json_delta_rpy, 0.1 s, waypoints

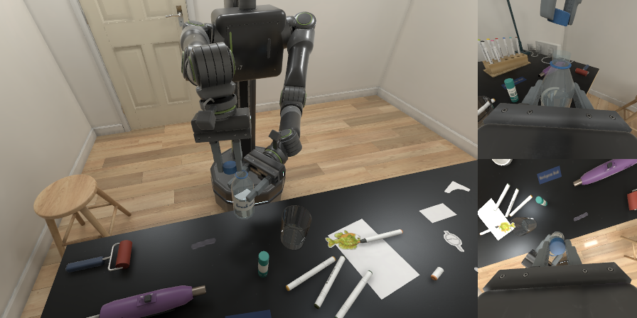R 767 -226 251, 17 5 -98, -26 -96 -10, 30. L 742 -198 135, 53 -83 -19, -84 -54 -1, 58. Camera 1144 -276 594, -75 14 -65, 22 97 -4

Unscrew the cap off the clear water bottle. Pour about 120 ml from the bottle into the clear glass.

{"right": {"position": {"x": -0.6, "y": 0.6, "z": -0.5}, "rotation": {"roll": -0.2, "pitch": 0.4, "yaw": 0.1}, "grip": 0.22}, "left": {"position": {"x": 1.4, "y": 23.4, "z": 0.3}, "rotation": {"roll": 3.9, "pitch": -0.8, "yaw": 1.4}, "grip": 0.47}}
